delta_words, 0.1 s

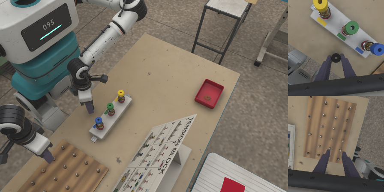R -317 775 273, 0 100 0, -88 0 47, 42. L -211 882 536, 0 100 0, 24 0 -97, 33. Base. Camera 915, 3 83 56, 100 -3 0

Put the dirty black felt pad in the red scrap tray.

R down 1 L right 2 up 30 away 2 tipaway 0 close 6 B500500500
